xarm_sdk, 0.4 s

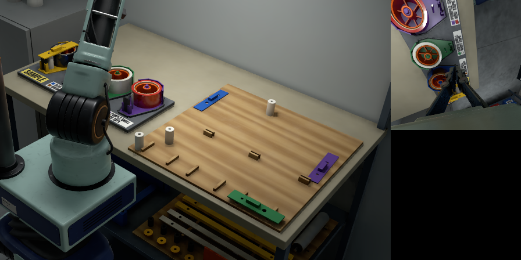R 433 386 166, -21 18 -96, -98 -4 21, 3. Base. Camera -630 -768 954, 67 47 -57, 61 -79 7
arm.set_servo_cartesian([433.0, 386.0, 165.8, 167.9, 10.8, -89.7])
arm.set_gripper_position(17)
base.move(0.0, 0.0, 0.0)

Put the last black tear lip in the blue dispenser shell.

arm.set_servo_cartesian([421.1, 460.1, 128.9, 165.9, 13.3, -90.0])
arm.set_gripper_position(0)
base.move(0.2, 0.0, 0.0)
